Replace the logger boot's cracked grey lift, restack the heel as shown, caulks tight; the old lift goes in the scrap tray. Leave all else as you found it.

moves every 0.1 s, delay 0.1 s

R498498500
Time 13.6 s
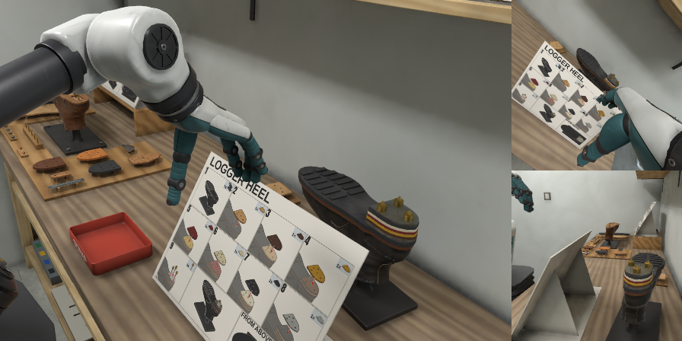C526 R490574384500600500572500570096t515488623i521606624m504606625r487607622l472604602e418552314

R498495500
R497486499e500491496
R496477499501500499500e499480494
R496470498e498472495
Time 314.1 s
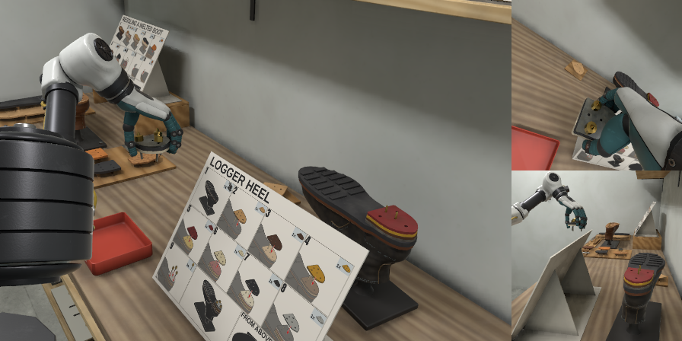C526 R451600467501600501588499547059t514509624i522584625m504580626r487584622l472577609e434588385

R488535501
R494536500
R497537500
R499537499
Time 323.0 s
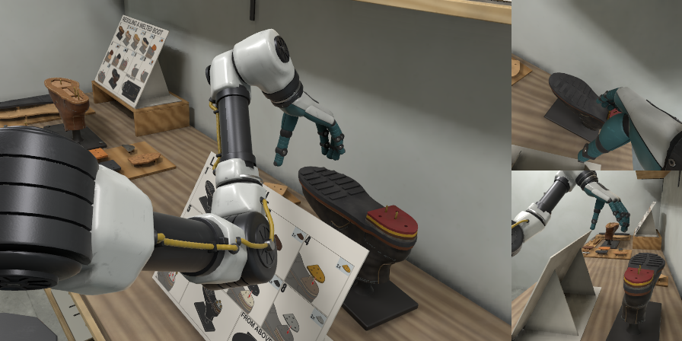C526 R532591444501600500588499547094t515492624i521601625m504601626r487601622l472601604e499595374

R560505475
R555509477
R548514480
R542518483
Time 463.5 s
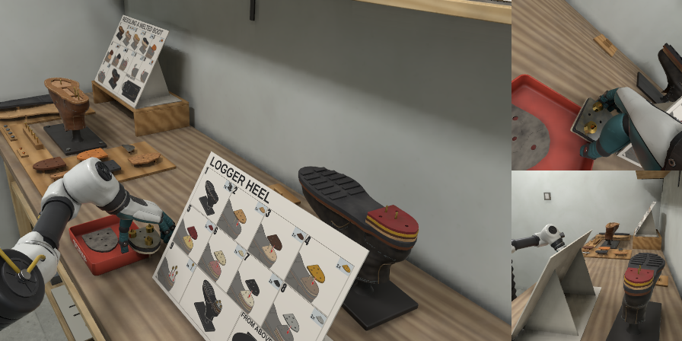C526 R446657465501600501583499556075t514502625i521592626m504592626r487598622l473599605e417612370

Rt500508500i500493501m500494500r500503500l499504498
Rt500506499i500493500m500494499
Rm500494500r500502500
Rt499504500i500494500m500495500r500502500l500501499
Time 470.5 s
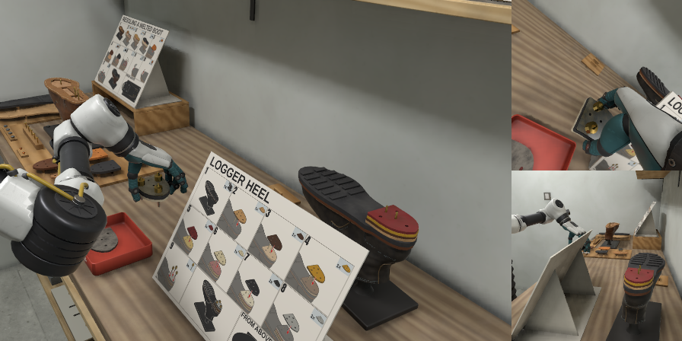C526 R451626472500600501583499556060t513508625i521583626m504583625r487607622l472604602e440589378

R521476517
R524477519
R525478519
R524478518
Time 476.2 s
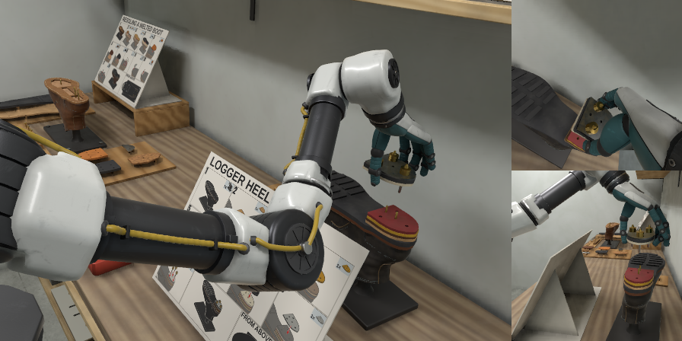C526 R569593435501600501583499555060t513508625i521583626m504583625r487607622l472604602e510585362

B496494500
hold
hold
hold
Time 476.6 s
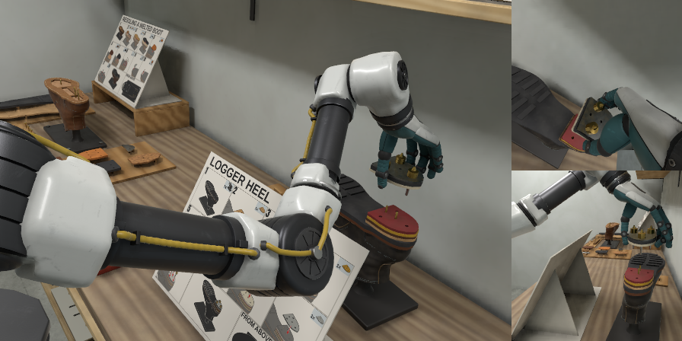C526 R571593433501600501583499555060t513508625i521583626m504584625r487607622l472604602e513585360

R499499499499501499500
R500502497
R500506495497503498500
R501509493496504497500
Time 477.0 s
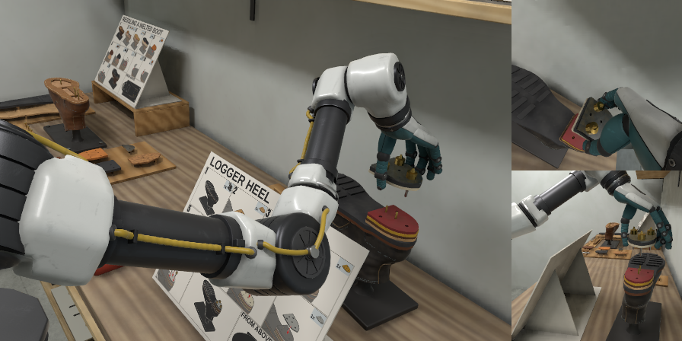C526 R571595433502600499584499554060t513508625i521583626m504584625r487607622l472604602e512586360

R500512494495504497500
R500513495495504497500
R500513496496503497500
R500511497498502498500
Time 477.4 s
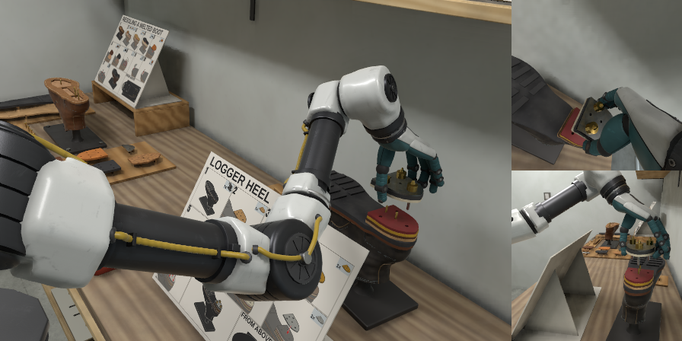C526 R572601431505600492587499549060t513508625i522583626m504584625r487607622l472604602e510588361

R500509497
R499508498
R499505498
R498502499
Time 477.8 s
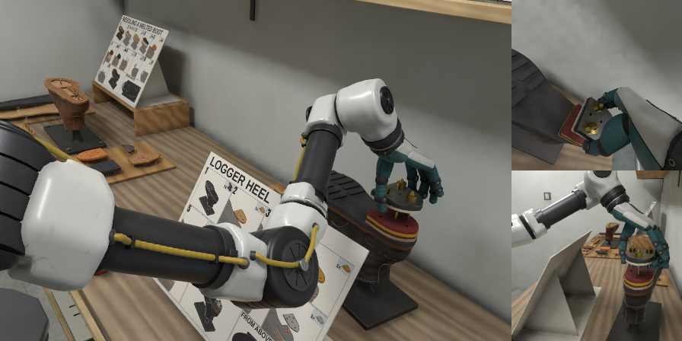C526 R572605430506599491588499548060t513508625i522583626m504584625r487607622l472604602e509590360

hold
hold
hold
hold
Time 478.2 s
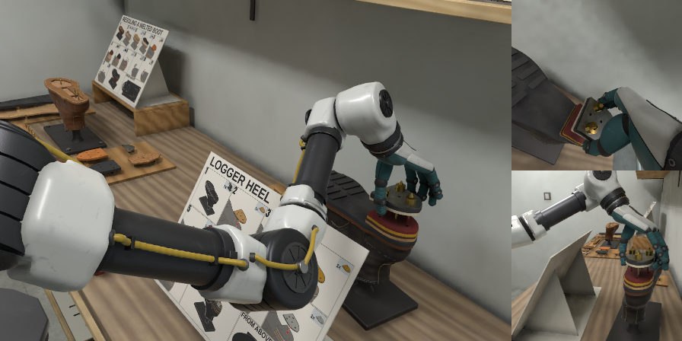C526 R572606430506599491588499548060t513508625i521583626m504584625r487607622l472604602e509591360

R499498498
R500499497501500500500
R500500497
R499501498
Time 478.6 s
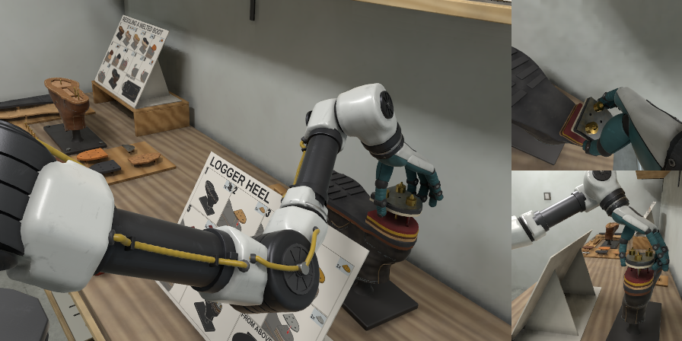C526 R573607430506599492588498548060t513508625i521583626m504584625r487607622l472604602e509591359

R498502499
R498502499
R498502499
hold
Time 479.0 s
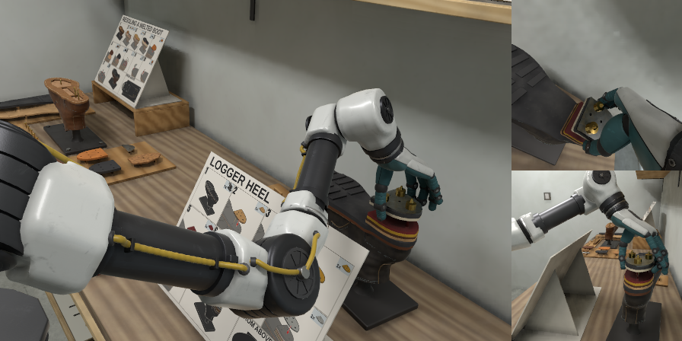C526 R573609430506599492588498548060t513508625i522583626m504584625r487607622l472604602e509592358

R498499499
hold
hold
hold
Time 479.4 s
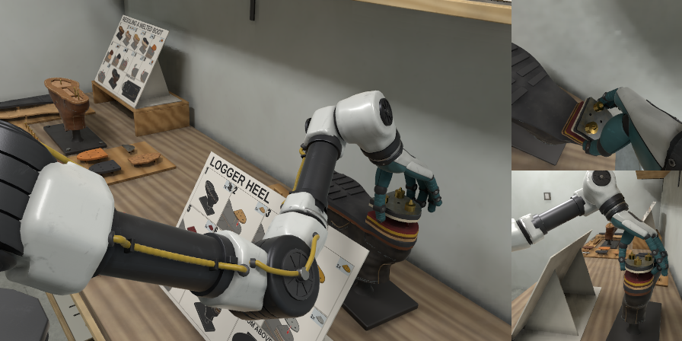C526 R572609430506599492588498548060t513508625i522583626m504584625r487607622l472604602e509592358

R499498499
R500499498
R500500498
hold
hold
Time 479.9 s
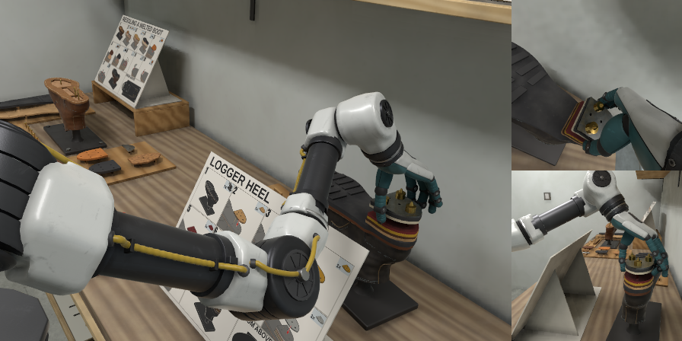C526 R573610430506599492588498548060t513508625i521583626m504584625r487607622l472604602e509592357

hold
R498500499t502499500i499503499m500503501r500479500l500485507
R498501499i499504499
R498501499i499505499m500501500r500499499l500498501
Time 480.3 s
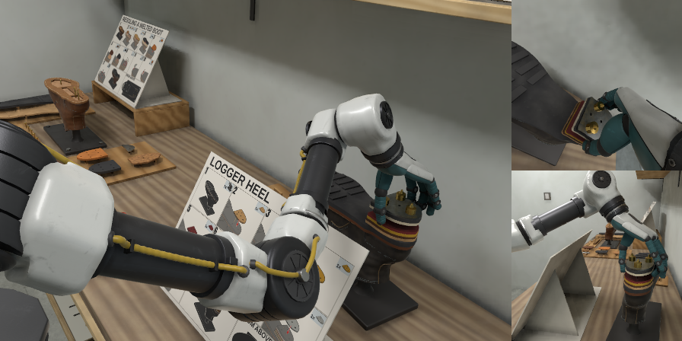C526 R573611430506599492588498548062t514507625i521585626m504585625r487595622l472597606e509592357

R499500499t500505500i500499500r500499499l501497501
R498501499t500512499i500495500m500497499r500496500l501497501
Rt501515499i500493500m500496499l500492502
Rt501513499i500494500m500494500r500491500l500497501
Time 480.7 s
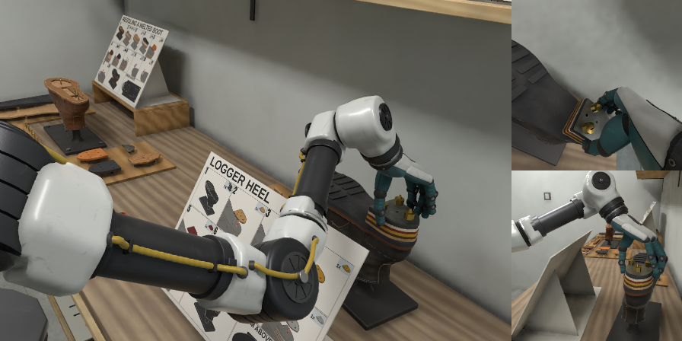C526 R572611430506599492588498548061t515510624i521586626m504585625r487589622l473590609e509593357

Rt500504500i500497500m500495500r500495500l500499500
Rt500498500i500499500r500492500l500497499
Rl500494499
Ri500499500m501498500r500499500l499496499
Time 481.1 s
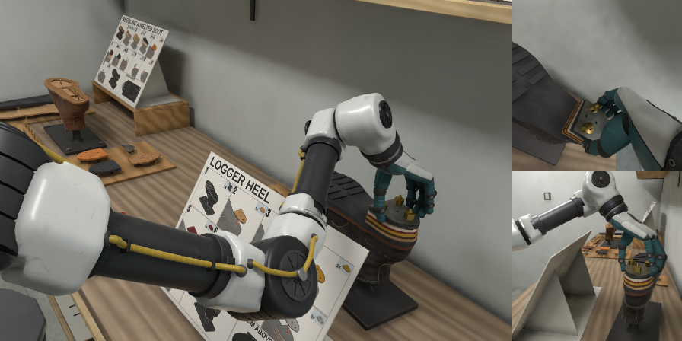C526 R573610430506599492588498548060t515509624i521586625m503584625r487581622l473583611e509592357

Rt500501501i500499500m501502500r500507500l499507499
hold
Rr500504500l500505500
R498499499501500500500t500501500i500501500m500502500r500502500
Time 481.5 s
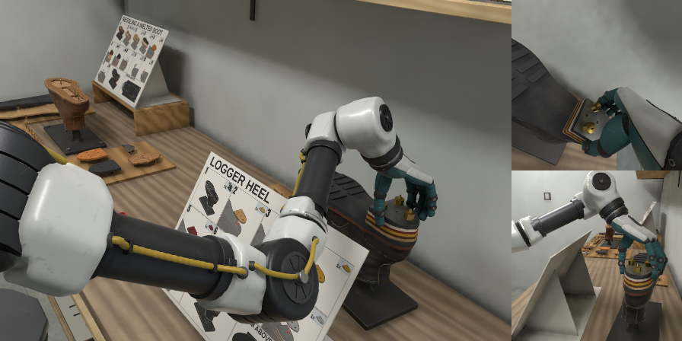C526 R573612429506599492588499548063t515507624i521586625m504585625r487586622l472588609e509593357

Rt500497500i500504500m500504500r500504500l500503499
R499498499t500493500i500507500m500508500r500508500l500507498
Rt501492500i500507500m500508500r500508500
Rl500505498
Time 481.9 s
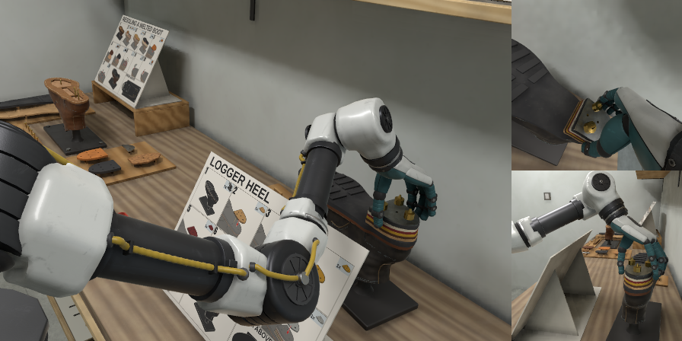C526 R573612430506600493588498548073t514503625i521591625m504591625r487592622l472593608e509593356

hold
Rt500499500
hold
R499496499
R499493499501500501500
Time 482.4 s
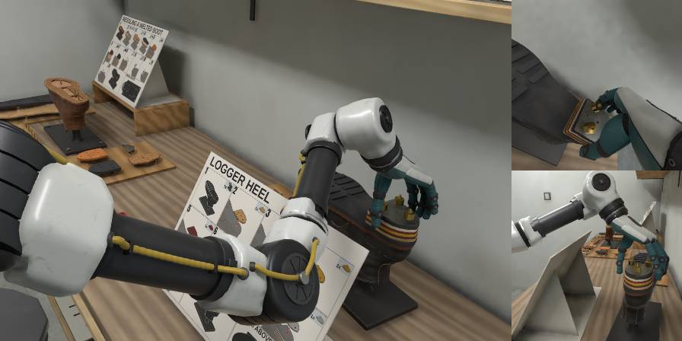C526 R573612430506600493588498548081t515499624i521594625m504595625r487595622l472596606e509593356

R499487499
R498480499503500502500
R498475499504500503500
R498474498504501503500
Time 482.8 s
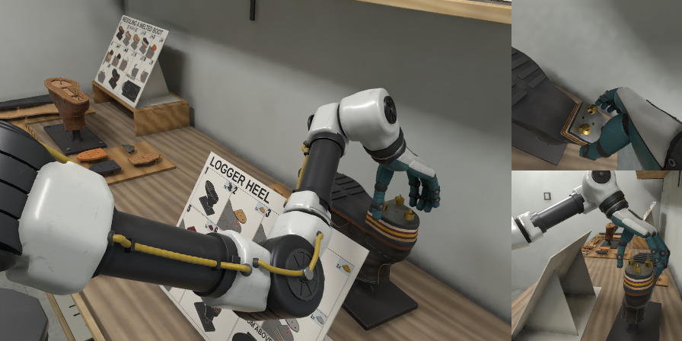C526 R572607430504600495588499548081t515499624i521594625m504595625r487595622l472596606e511591357

R499478498503500503500
R499484499503500502500
R499490499
hold
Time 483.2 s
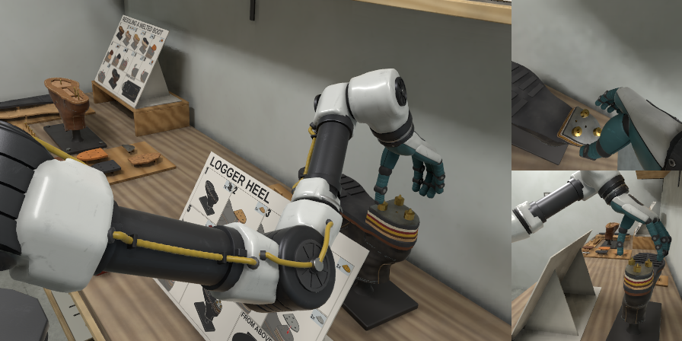C526 R572600430500600500588500548081t515499624i521594625m504595625r487595622l472596606e513588356

R499497499
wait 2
Rl501499500
Rt500499500i500502500r500499500
Rt500495500i501506500m500504500r500482497l501493503
Rt500492499i502508499m501508500r501457482l503468501
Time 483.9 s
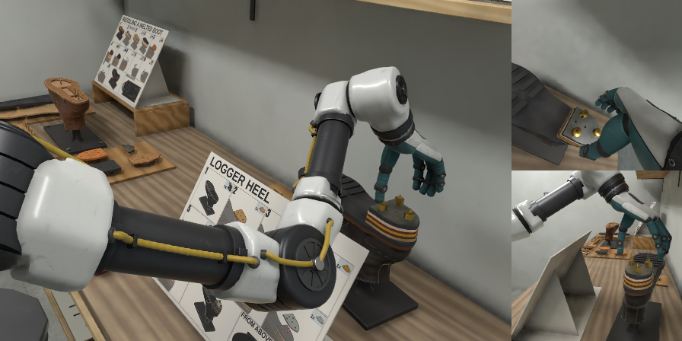C526 R572599430500600500588500548081t515499624i521595625m504595625r487595622l473595607e514587356

Rt500491498i502508499m502510500r503450458l507446482
Ri502506499m502508500r502467452l506453456
Rt500496499m501504500r502487467l503478454
Rt500498500r501498488l500497474
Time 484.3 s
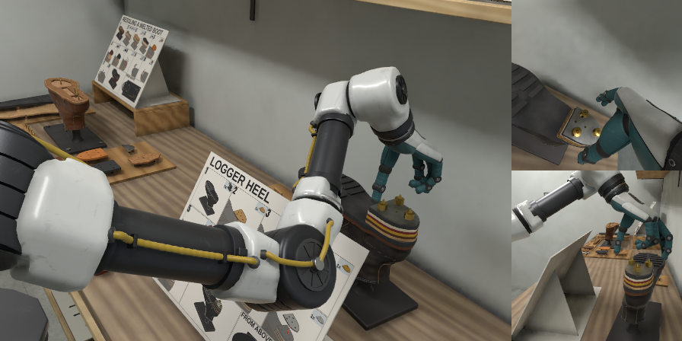C526 R572599430500600500588500548096t515490623i523604624m506604625r489545592l477549600e514587356

Rr500500497l500502491
Rr500500498l500501497
R499498499500499500500t500511501i500495501m500494500r500500496l500501497
R499498500500494500500t500512501i500488501m500488500
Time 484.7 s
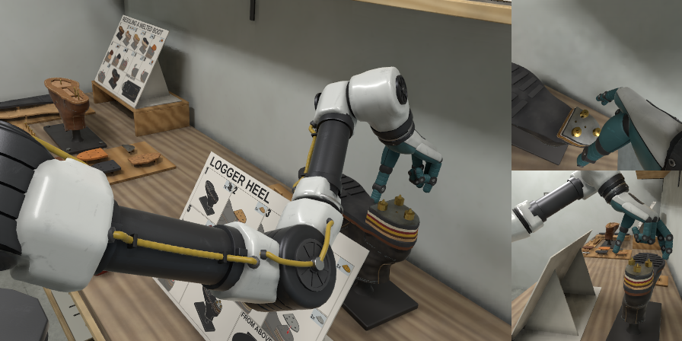C526 R572599430500600500588500548096t515487623i524606624m506606625r490540570l479539561e514587356

R500498501500486500500t500514501i500486501m500488500
R501498504500473500500i500488500m500488500
R502498506500461500500i500489500m500488500
R502498507501456500500i500489500m500488500
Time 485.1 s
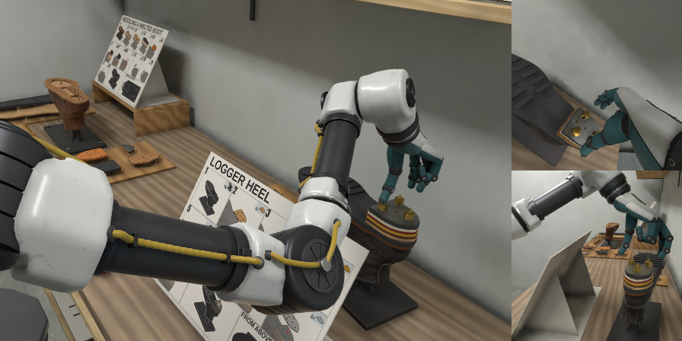C526 R573599431500600499577501564075t515502626i524591626m506593625r490540567l478539560e516586353

R502497507501456500500t500502498i500489500m500488500
R501498507501459500500t500509499i500488500m500488500
R501500507501464500500t500511500i500488500m500488500
R500502506501469500500t500512500i500494500m500495500
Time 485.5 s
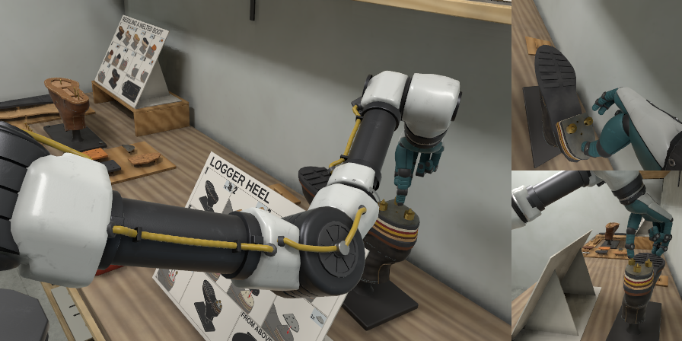C526 R574600434500600499526501596055t515507624i524577626m506577625r490540567l478539560e520578354

R499507504500478500500t500511500i500495500m500495500
R498512501500488500500t500511500m500497500
R498513498t500501500i500497500
R499508497t500501500i500499500
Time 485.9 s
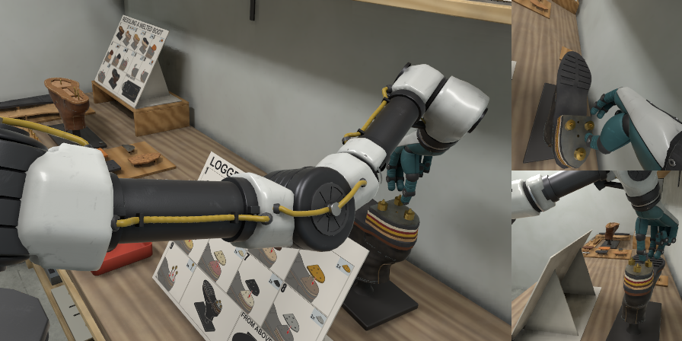C526 R575603436500600499494501600033t515521624i524569626m506569625r490540567l478539560e518570364

R499503497t500502500i500498500m500499500
Rt501509499i499496499m500496499r500501498l500500499
Rt500501500i500500499m500499500r500500499l501500500
Rt500501500i500502500m500501500
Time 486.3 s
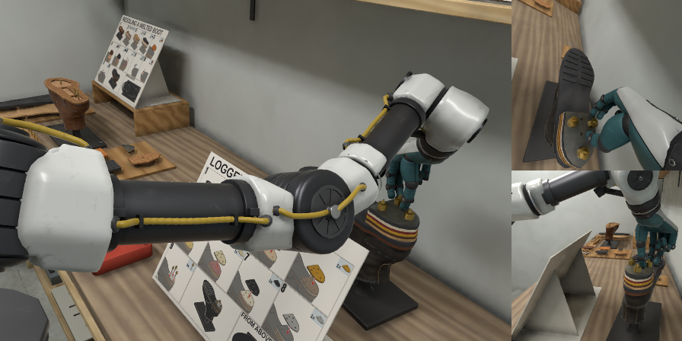C526 R575606436500600499494501600027t515524624i524566625m506567625r490540566l478539559e518571363

Rr500500501l500500501
hold
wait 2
R497498498
hold
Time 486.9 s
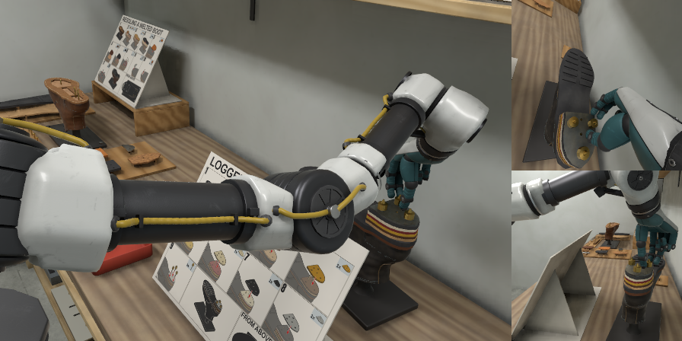C526 R575606436500600499494501600028t515525624i524568625m506568625r490540566l478539560e518571363

hold
hold
Rt500510500i500490500m500491500
R498498498500501499500t500503500i500499500m500499500
R498498498500502499500t500508498i499496499m500496499r500500498l501500498
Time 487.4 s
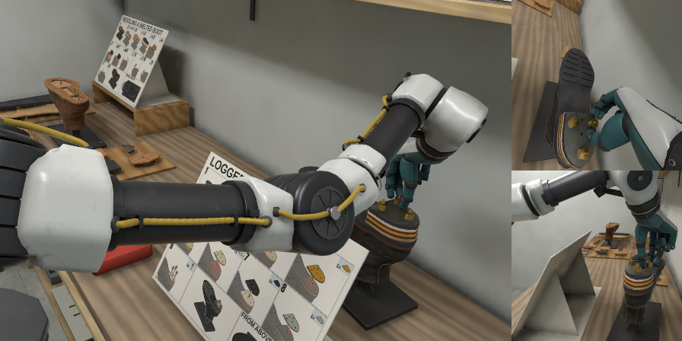C526 R575606436500600499494501600024t515527624i524566626m506566625r490540566l478539560e518572363

R499498498500503500500t500504500i500494500m500495500r500500499l501500500
R498498498501505500500t500503500i500495500m500496500r499500500
R498498499501508500500t499496500i500495500m500496500r500500501l500500501
R498499498500519500500t500502499i500499499m500500499
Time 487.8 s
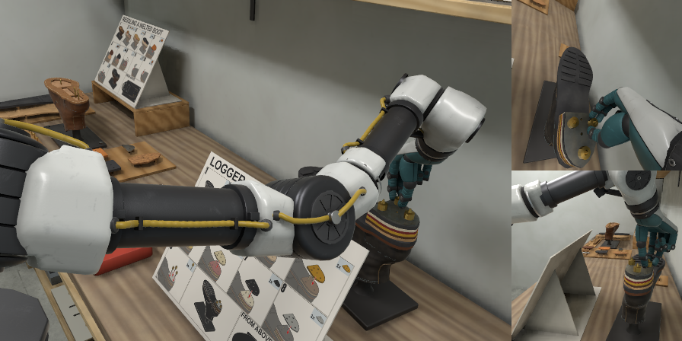C526 R575606436500600500498500600013t515532625i524560626m506560625r490540565l479539559e518573361

R498498498500531500500t501508498i499497499m500498499r500500498l500500498
R498498498500540500500t501512497i499495498m500496498r500500497
R498498499500544500500t501511497i499494498m500495498l501500497
R498498499500548500500i499493498m500494498r500500497l501501497
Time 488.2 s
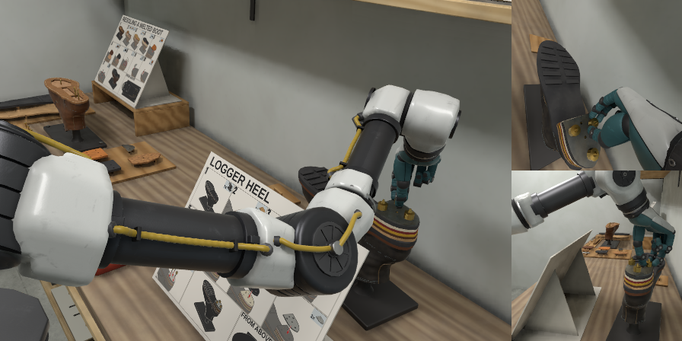C526 R575606435500600500535500594011t515533624i524559625m506560625r490540564l479539558e518581354

R499498499500552500500r500500497
R499498499500556500500r500500497l500500498
R499499499500558499500t501510497r500500497l500500498
R498498499499553499500
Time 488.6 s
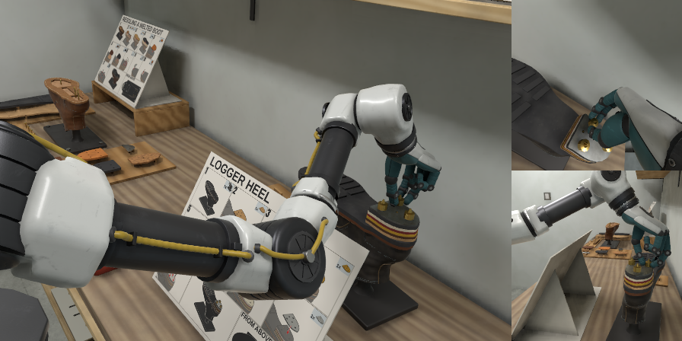C526 R575606436499600500589501546010t515533624i524558625m506559625r490540561l479540555e509587363

R498498498499546500500r500501497l500501498
R498498498499532500500
R498498498499515499500
Rt501507498i499497498m500497498r500501498l500501498
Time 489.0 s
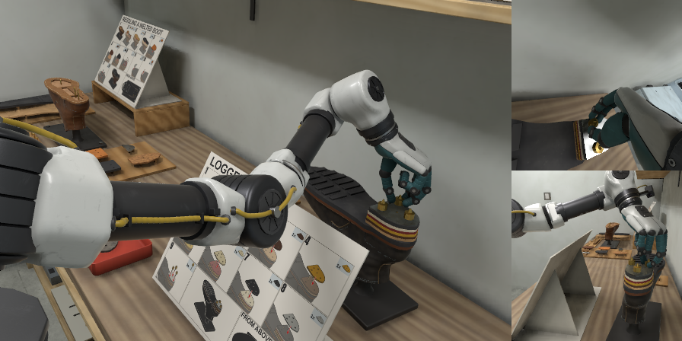C526 R575606436500600500599500484010t515533624i524558625m506559625r490541558l478541553e500580379

R498498498500501500500
Rr500501499
Ri499496499r499502499
R498498498500498500500t501505499i499497499m500498499r499501500
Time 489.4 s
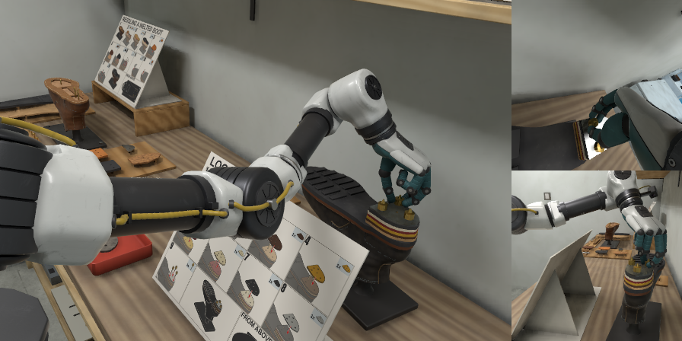C526 R575606436500600500598500480011t515533624i524559625m507559624r490542556l478542551e499579380

R499498498500487500500t500502500i500499500m500499500r500499500
R499498498500475500500t500499500i500501500m500501500
R499498498500463500500t500497500i500503500m500503500
R499498499500455500500
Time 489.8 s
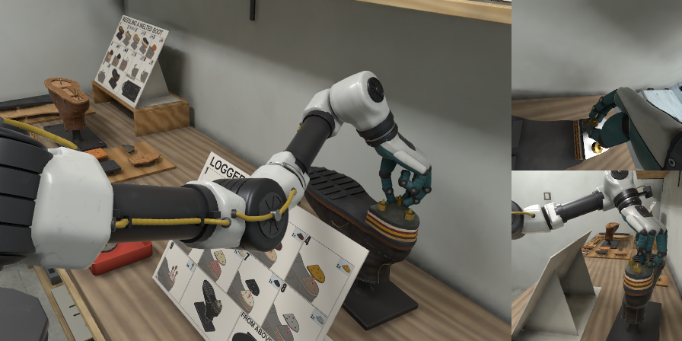C526 R575606436500600500600500497012t516532624i524560625m507560625r490541556l478542551e502583376

R499498499500451500500
R499498499501451500500i500501500m500501500r500500502l500499501
R498497500501450501500t500499500i500502500m500501500r500501504l500499504
R498497500501451501500r500500505l500499503
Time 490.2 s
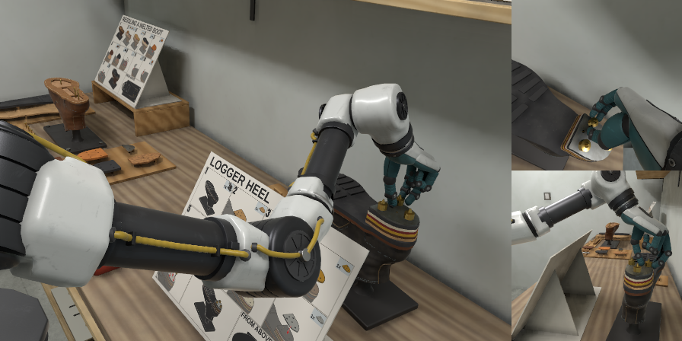C526 R575607435501600499581500559017t515530624i524562625m507563625r490541556l478542551e511587360

R498497500501453501500m500501500r500499503l501499505
R498497499501455500500m500501501r500497504l500500503
R499497499501459500500l500500503
R499497499500465500500r500499503
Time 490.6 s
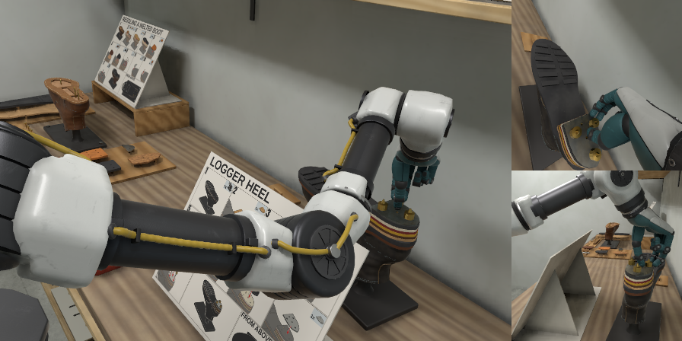C526 R575606436500600499528501596019t515530624i524564625m507564625r490540561l478540556e518580355

R498497500500477501500r500501503l501499503
hold
hold
hold
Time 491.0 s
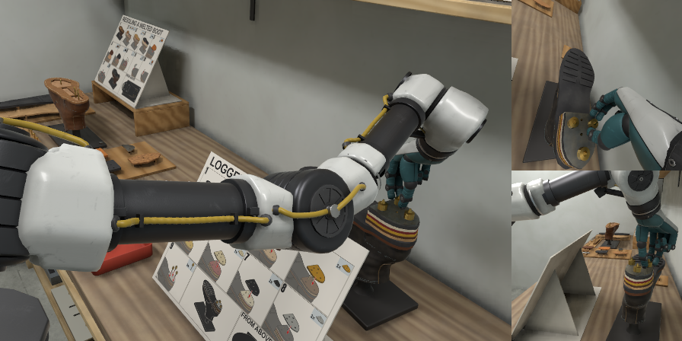C526 R575606436500600499493501600020t515529624i524564625m507565626r490540565l479539559e518571363

hold
R498498498501501499500t500504501i500496501m500494500
R498498498501502499500
R498498498500502500500t500504500i499495500m500494500
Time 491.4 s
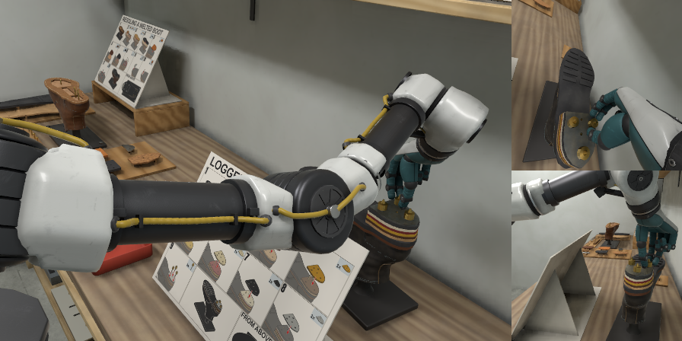C526 R575606436500600500494500600018t515530624i524564625m507563626r490540566l479539560e518572363

R498498498500503500500i499498499m500499499
R497498499500505500500t500507498i499497499m499497498r500501499l500500498
R498498498500508500500t501511496i499496498m499496497r500500497
R498498499500519500500l501500497
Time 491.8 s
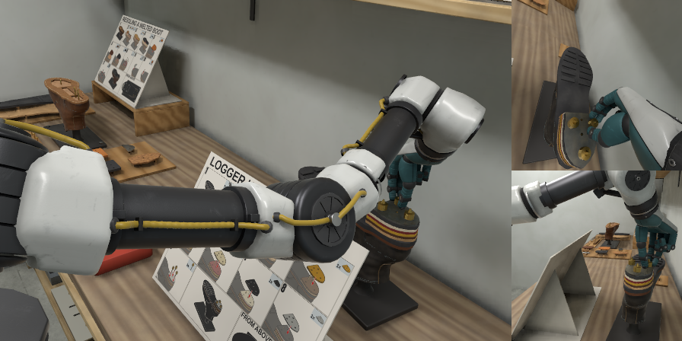C526 R575606436500600500498500600013t515532625i523560625m507560625r490540566l479539559e518574361

R498498499500531500500t501509498m500495499r500500497
R497498499500539500500t501509498i500496499m500496499r500500497l501501498
R498498499501544500500t501511497i500495499m500495498l500500498
R498498499501548500500t501511496i499494498m500494497r500500497l500500498
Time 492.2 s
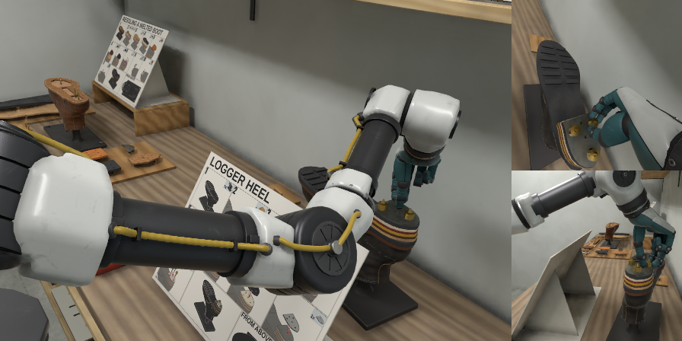C526 R575606436500600499536501593011t515534624i524560625m506559625r491540562l479540556e518581355

R498498499500553500500t502512496l500500498
R498498499500556500500r500500497l500501498
R498498499499558500500l500501498
R498498499499554500500r499501498l500501498
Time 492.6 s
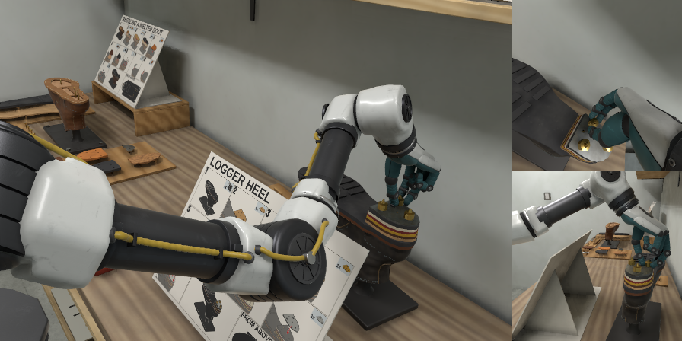C526 R575606436500600501588500547010t515534624i524559625m506559625r491540559l479540554e510588362

R498497499499546499500
R498497498499532499500
R498497498499515500500r500501499l500501499
Rt502510497i499495499m500495498
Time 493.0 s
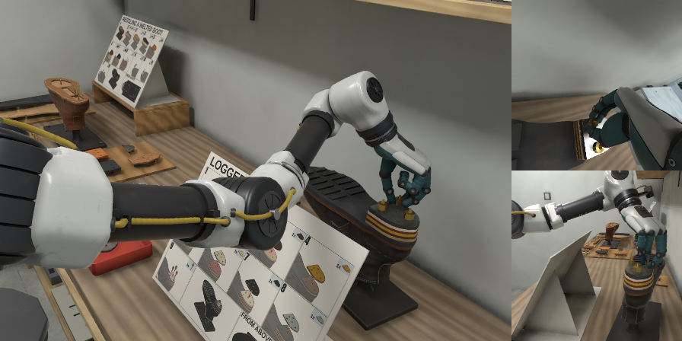C526 R575606436501600501599500485010t515534624i524559625m506559625r490541557l479541552e500581379

Rt501508498i499496499m500496499r500502499
hold
R498498498500498500500t501506498i499497499m500497499
R498498498500488500500t500502499i500499499m500499499r500499500
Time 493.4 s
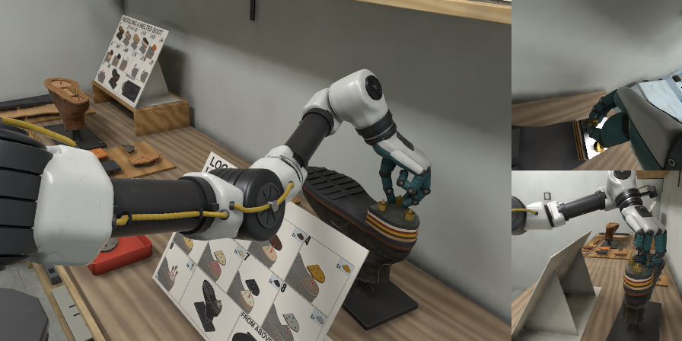C526 R575606436500600500598500481011t515533624i524559625m507559625r490542556l478542551e500579380

R499498498500476500500t500499500i500501500m500501500
R499498499500463500500t500497500i500503500m500503500
R499498499500455500500t499497500i500503500m500504500
R499498499500452500500
